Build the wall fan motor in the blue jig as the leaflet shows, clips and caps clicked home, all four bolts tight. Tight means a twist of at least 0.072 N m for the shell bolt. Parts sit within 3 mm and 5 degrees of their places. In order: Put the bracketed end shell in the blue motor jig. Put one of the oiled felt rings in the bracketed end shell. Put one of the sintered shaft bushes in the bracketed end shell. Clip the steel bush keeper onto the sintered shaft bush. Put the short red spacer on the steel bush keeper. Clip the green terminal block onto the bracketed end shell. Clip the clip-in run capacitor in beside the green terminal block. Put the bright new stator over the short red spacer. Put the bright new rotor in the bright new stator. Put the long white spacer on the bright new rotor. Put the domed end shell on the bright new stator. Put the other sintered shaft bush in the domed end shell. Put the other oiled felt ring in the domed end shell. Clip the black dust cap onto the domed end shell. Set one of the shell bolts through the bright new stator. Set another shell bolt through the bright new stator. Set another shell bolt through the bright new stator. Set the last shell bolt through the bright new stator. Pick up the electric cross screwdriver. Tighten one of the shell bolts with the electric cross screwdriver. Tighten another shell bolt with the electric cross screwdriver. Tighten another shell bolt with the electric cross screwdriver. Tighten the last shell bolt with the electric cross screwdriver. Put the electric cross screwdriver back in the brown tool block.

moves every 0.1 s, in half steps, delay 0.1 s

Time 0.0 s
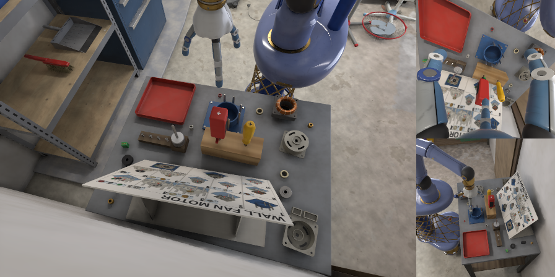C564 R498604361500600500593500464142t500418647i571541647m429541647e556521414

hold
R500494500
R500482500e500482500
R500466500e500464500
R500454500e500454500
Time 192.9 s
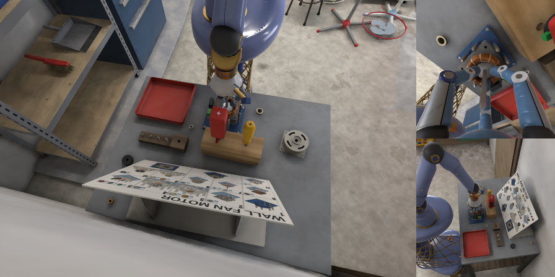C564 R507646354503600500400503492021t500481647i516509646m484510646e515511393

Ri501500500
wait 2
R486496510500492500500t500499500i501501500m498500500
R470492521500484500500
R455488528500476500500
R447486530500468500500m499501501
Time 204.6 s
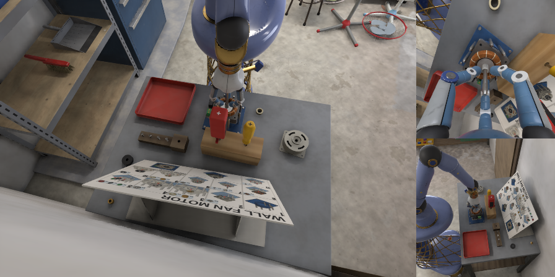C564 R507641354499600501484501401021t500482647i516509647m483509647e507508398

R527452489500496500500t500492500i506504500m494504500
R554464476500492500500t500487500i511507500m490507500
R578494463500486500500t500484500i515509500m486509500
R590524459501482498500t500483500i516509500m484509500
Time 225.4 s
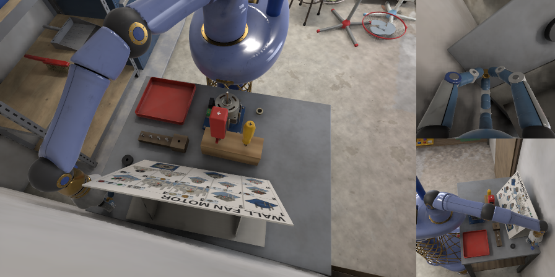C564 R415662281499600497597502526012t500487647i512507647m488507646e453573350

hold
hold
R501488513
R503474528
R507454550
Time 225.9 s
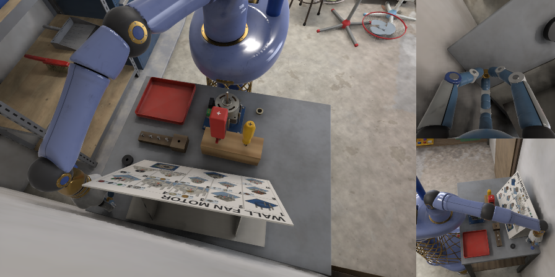C564 R415661282499600498597502526012t500487647i512507647m488507646e453571351

R510442569
R512432580
R514426584
R525426581503500499500
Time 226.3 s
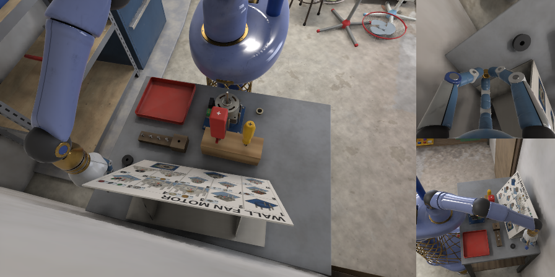C564 R417650294498600497597503525011t500487646i512507647m488507646e450549361

R540432574
R568446550
R593464523
R608482497
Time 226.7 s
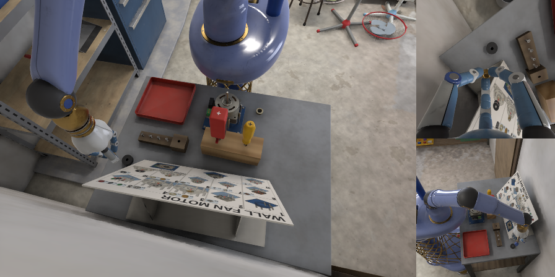C564 R426636309497600497597503525011t500487646i512507647m488507646e455529373

R612494483
R613500479
R611502477
R611508480
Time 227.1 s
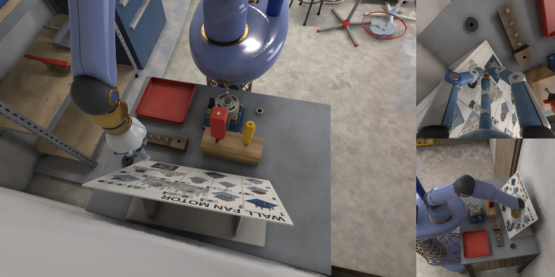C564 R451634307498600498597503525012t500487646i512507647m488507647e468521370

R611512485
R602516491
R589518492
R564516494
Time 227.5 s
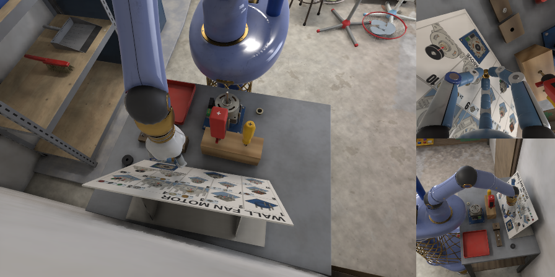C564 R473637304498600498597503525012t500487646i512507647m488507647e477520365

R540510498
R517504499
hold
R500500500
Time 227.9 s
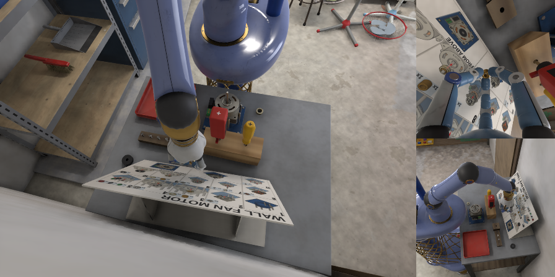C564 R481639303498600498597503525012t500487646i512507647m488507647e479520364

hold
hold
B498498500
B492494500
B483487500
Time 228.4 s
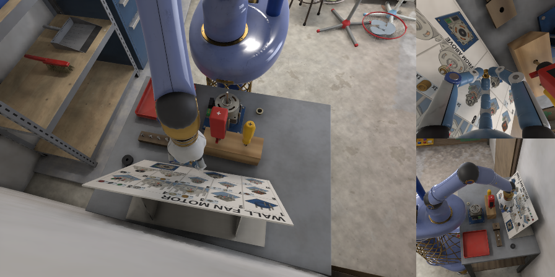C564 R480639304498600498597502525012t500487646i512507647m488507647e479520364

B474480500
B467475500
B463472500
B462470501
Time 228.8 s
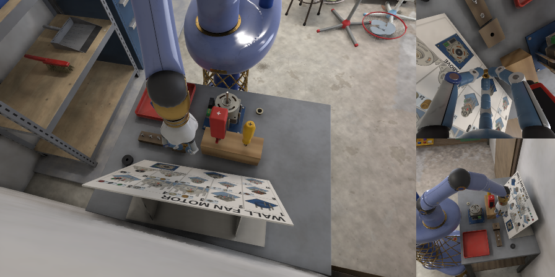C564 R474639317498600498597502525012t500487646i512507647m488507647e474520375

B462470501
B465473500
B470478500
B478483500
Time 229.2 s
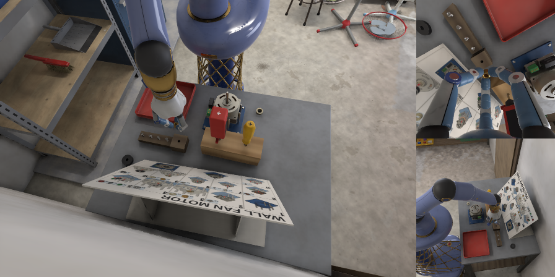C564 R467639335498600498597502525012t500487646i512507647m488507647e466520393

Rt500503499m505499498 B487490500
hold
hold
hold
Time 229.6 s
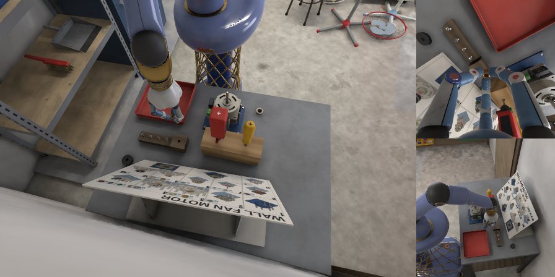C564 R465639340498600498597502526012t500487647i512507647m488508647e463520400

hold
hold
hold
R514494504
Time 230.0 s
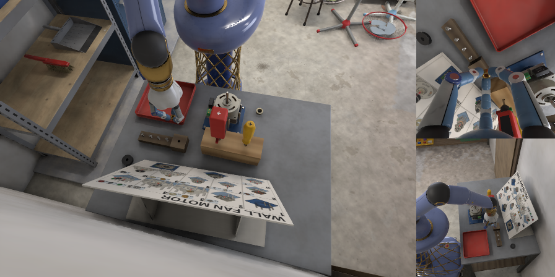C564 R465639340498600498597502526012t500487647i512507647m488508647e463520400

R529488510
R551478517500502500500m504497498
R568472524
R583466531
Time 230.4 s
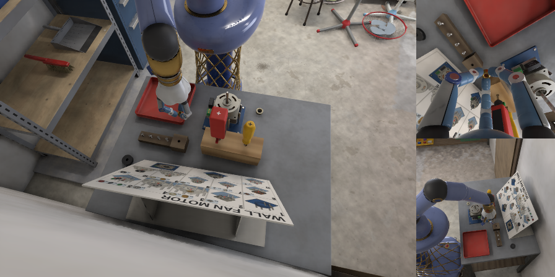C564 R472636342498600498597502525012t500487647i512507647m488507647e466518402

R590464531501502498500
R593464533503504499500
R593466533
R590470531500502500500
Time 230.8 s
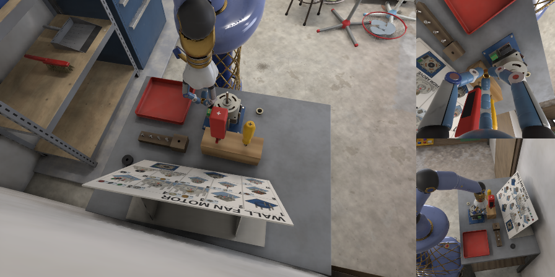C564 R491628349498600498597503523012t500487647i512507647m488507647e476511407

R582478528501502498500
R561490521501502498500
R536502512
R517504504
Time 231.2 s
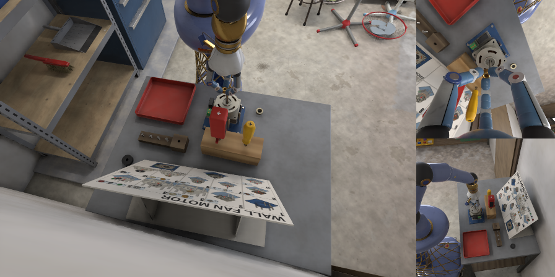C564 R507625354498600498598503522012t500487647i512507647m488507647e484508411

R506502502
hold
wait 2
R500502500502500501500
R502504501
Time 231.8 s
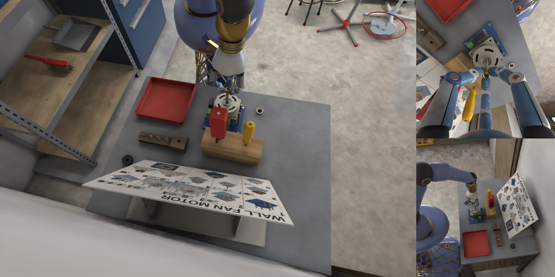C564 R507625354498600499598502522012t500487647i512507647m488507647e484508410

R502510501
R499518502
R499532502
R500542500
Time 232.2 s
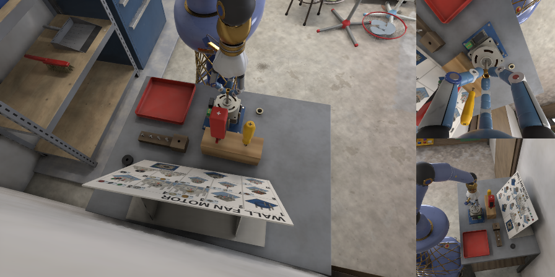C564 R508628354498600499598503522012t500487647i512507647m488507647e484509409

R500542500
R500536500
R499526502
R500518500
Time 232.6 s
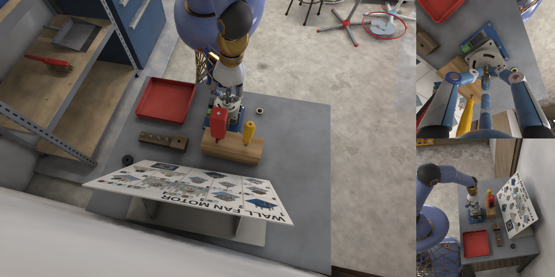C564 R507636354497600500598503522012t500487647i512507647m488507647e485512403

R500510500
hold
hold
hold
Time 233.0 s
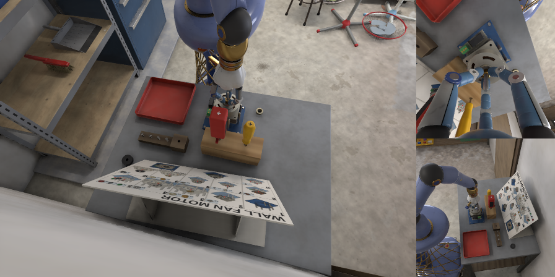C564 R508639355497600499598503522012t500487647i512507647m488507647e485513401

hold
Rt500502499i497499499m502499499
Rt500501500i499500500m501500500
Rt500499500i501500500m499500500
Rt500498500i502501500m499501500
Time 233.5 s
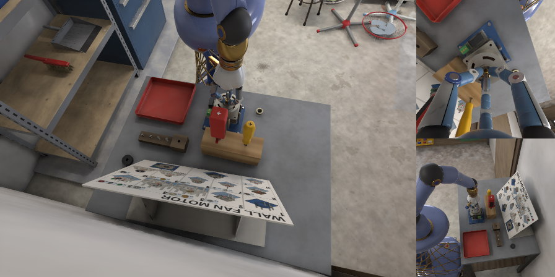C564 R508639355498600499598503522013t500486647i513507647m487508647e485513401

Rt500497500m498501500
Rt500497500i502502500m497502500
Rt500496500i503502500
Rm498501500
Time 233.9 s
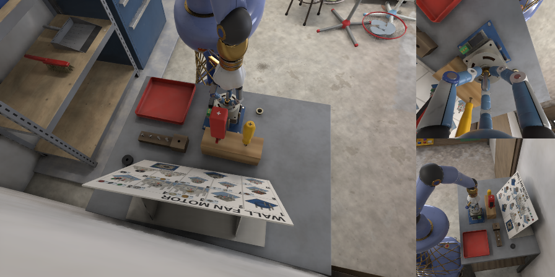C564 R508639355498600499598503522019t500483647i515508647m485509647e485513401

hold
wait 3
R500492500i500500499
R500480500
R500478500
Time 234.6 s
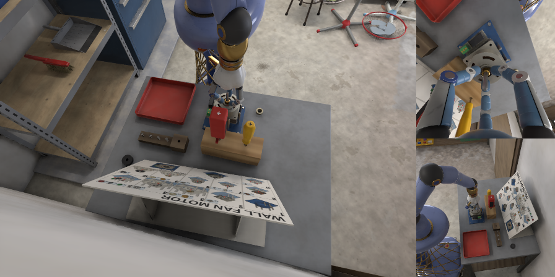C564 R508638355498600499598503522023t500480647i517510647m484510647e485513402

hold
R500496500
hold
hold
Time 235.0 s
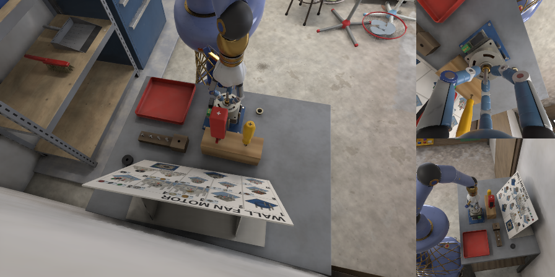C564 R508635354497600499598503522023t500480647i517510646m484510647e485512404

hold
R514502490500498500500t500495499i504503500m495503499
R530506477500496500500t500494499i506503500m494503499
R551510462501492498500t500495500i505503500m495503500
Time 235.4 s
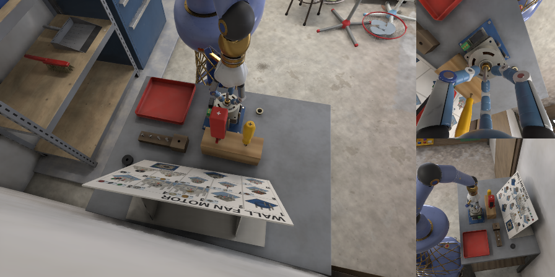C564 R511636352498600499597503523030t500476646i520511646m481511646e486513402

R568514456501488498500
R584518464501484498500
R592520484501482498500
R581520527499482497500
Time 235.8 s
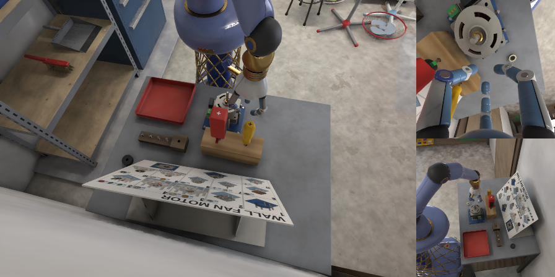C564 R524639345498600501595501532035t500474647i522513646m478513646e490519394

R563526564499482497500
R544544575499484497500
R532564564501486498500
R520576542
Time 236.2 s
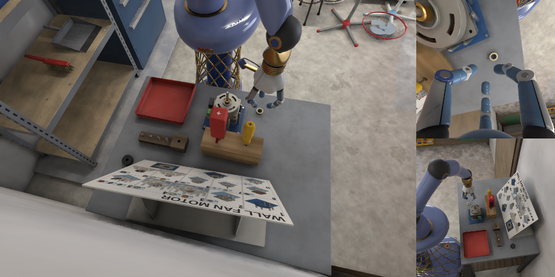C564 R537647357499600501590500543035t500474647i522513646m478513647e498521393

R509572523500496500500
R503554509
R501534503498500499500
R498516499
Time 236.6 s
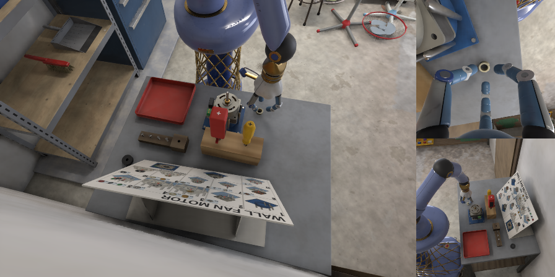C564 R539660362499600501589500546035t500474647i522513646m478513647e505528388

hold
R500500500
hold
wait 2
R500510500
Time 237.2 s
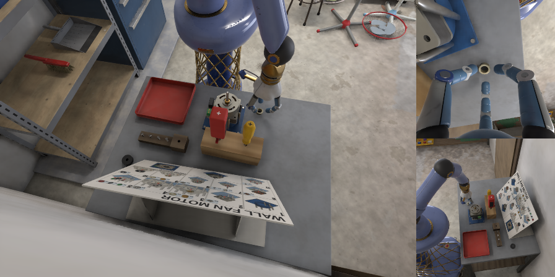C564 R539662361500600501589500545035t500474647i522513646m478513647e506529387

R500522500
R500524500
R500518500
R500510500
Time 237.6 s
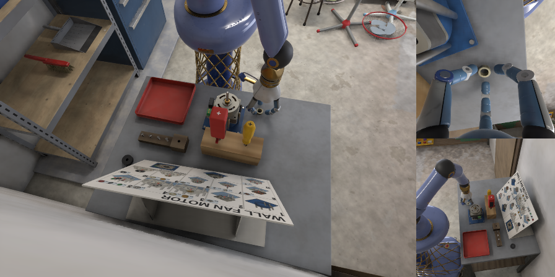C564 R539665361500600501589500545035t500474647i522513646m478513647e507531385

R500504500
hold
hold
R500500500t500503500i498499500m502499500
Rt500505500i496498500m504497500
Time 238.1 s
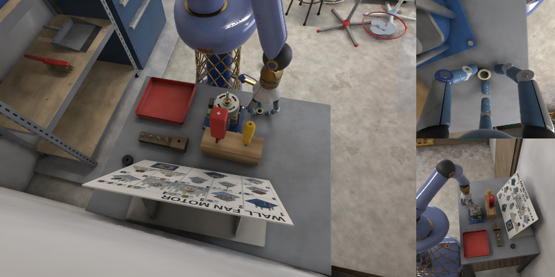C564 R539667361500600501589500545035t500475647i522513646m478513647e508532385

Rt500505500i496498500
Rt500505500i496498500m504497500
Rt500505500i496498500m504498500
Rt500505500i496498500m504498500
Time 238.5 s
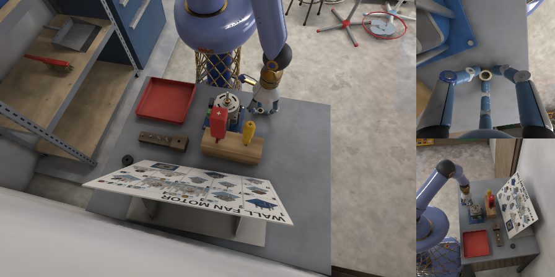C564 R539667361500600501589500545024t500481647i518511646m482510647e508532385

Rt500501500i496497500m501500500
Rt500503498i497498498m503498498
hold
Ri498499498
Rt500502499
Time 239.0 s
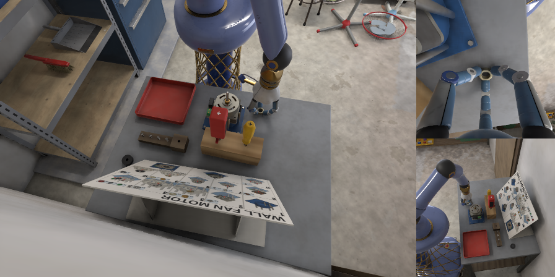C564 R539667361500600501589500545021t500482646i517510646m483509646e508532385

R500498500
R500490500
R500480500
R500478500
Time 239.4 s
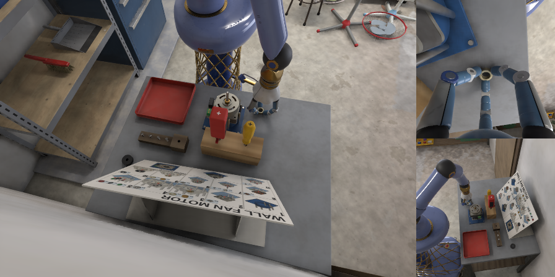C564 R539666361500600501589500545022t500482646i517510646m483509646e507532385

R499482502
R500490500
hold
R500498500
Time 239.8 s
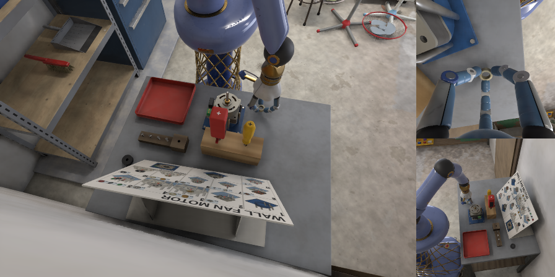C564 R539662361500600500589500545022t500482646i517510646m483509646e506529387

hold
hold
hold
R500482500
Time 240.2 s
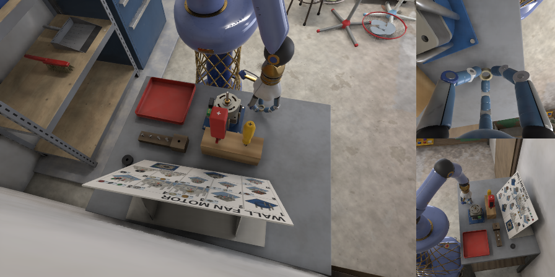C564 R539662361500600501589500545022t500482646i517510646m483509646e506529387

R498462499
R493438503500502500500
R487422506500504500500
R471414512500508500500
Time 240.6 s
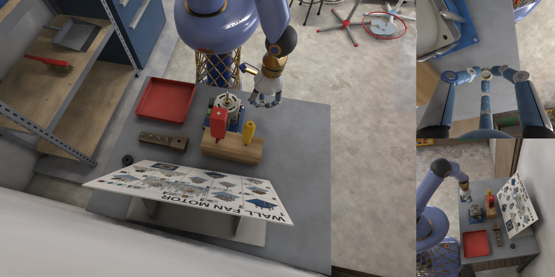C564 R538653362500600500590500545022t500482646i517510646m483509646e503524390

R454416515500516500500
R436430517500522500500
R424442514500524500500
R420446495502524501500
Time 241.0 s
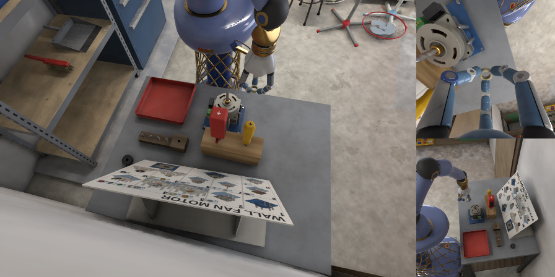C564 R528636365500600499594500533022t500482646i517510646m483509646e494512403

R421448474502524501500
R429454458501520498500
R443464453501516498500
R460484462500510500500
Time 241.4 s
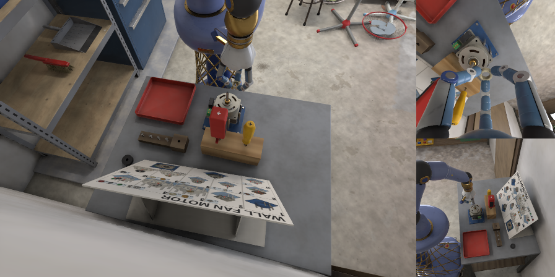C564 R512626359501600499598499518022t500482646i517510646m483509646e486507412

R477504477
R488508490
R496504495
hold
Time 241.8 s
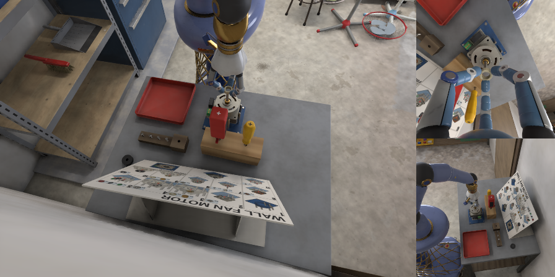C564 R507626354501600499599499515022t500482646i517510646m483509646e483508410

hold
hold
R500506500
R500514500
R500520500
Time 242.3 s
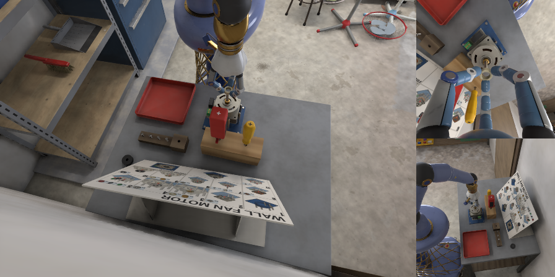C564 R508627354501600499599500515022t500482646i517510646m483509646e483509409

R499526502
R499536502500502500500
R500544500
R500538500
